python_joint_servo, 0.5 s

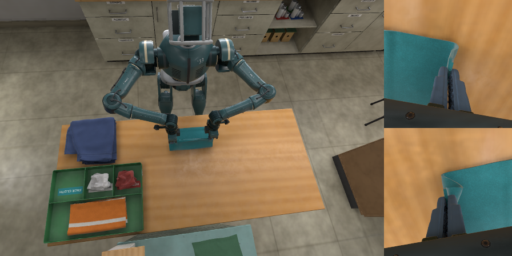R joints 90 35 -104 111 -105 75 -11, 439 -113 114, 18 0 -98, -98 0 -18, 3. L joints 89 37 -102 113 -106 76 -12, 437 120 115, 18 -1 -98, 98 0 18, 4. Torso joints 414. Base. Camera 854 -139 1323, -37 12 -92, 11 99 8
right.servo_j([1.578, 0.616, -1.809, 1.945, -1.840, 1.316, -0.190])
right.gripper.move(0.003)
left.servo_j([1.557, 0.651, -1.784, 1.965, -1.848, 1.324, -0.201])
left.gripper.move(0.004)
torso.move(0.414)
base.move(0.000, 0.000, 0.000)

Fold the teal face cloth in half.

right.servo_j([1.540, 0.647, -1.901, 2.167, -2.089, 1.309, 0.063])
right.gripper.move(0.000)
left.servo_j([1.519, 0.676, -1.875, 2.187, -2.105, 1.326, 0.053])
left.gripper.move(0.000)
base.move(0.000, 0.000, 0.001)
